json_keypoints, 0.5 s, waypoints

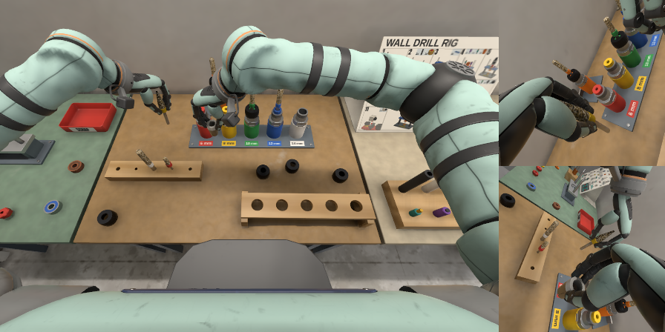R 421 91 1034, 0 0 -100, 43 90 1, 17, tips 13 23 104, 20 52 105, 5 54 105. L 490 228 1015, -1 0 -100, -87 50 1, 8, tips 13 -28 104, 20 -49 106, 5 -50 105. Base. Head 0 56. Camera 106 2 1396, 49 0 -87, 0 -100 0
{"right": {"points": [420.3, 90.2, 1153.7, 412.6, 73.9, 1033.6, 428.8, 107.4, 1033.8], "thumb": [13.0, 23.2, 104.4], "index": [20.1, 52.4, 105.1], "middle": [4.8, 53.6, 105.2]}, "left": {"points": [490.9, 227.5, 1135.4, 477.5, 235.0, 1015.6, 502.1, 220.8, 1015.3], "thumb": [12.5, -28.4, 104.4], "index": [20.5, -49.4, 106.0], "middle": [4.7, -49.5, 104.5]}, "base": [0.0, 0.0, 0.000], "head": [0.000, 0.979]}

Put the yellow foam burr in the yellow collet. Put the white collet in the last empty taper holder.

{"right": {"points": [491.4, -30.1, 1182.5, 486.1, -40.2, 1062.5, 497.3, -21.0, 1062.5], "thumb": [14.7, 39.5, 99.6], "index": [19.0, 45.8, 103.2], "middle": [4.5, 44.9, 102.3]}, "left": {"points": [558.2, 104.3, 1132.3, 549.4, 109.2, 1012.3, 566.7, 99.1, 1012.3], "thumb": [15.2, -45.3, 98.4], "index": [18.7, -38.9, 102.0], "middle": [4.7, -43.8, 101.8]}}
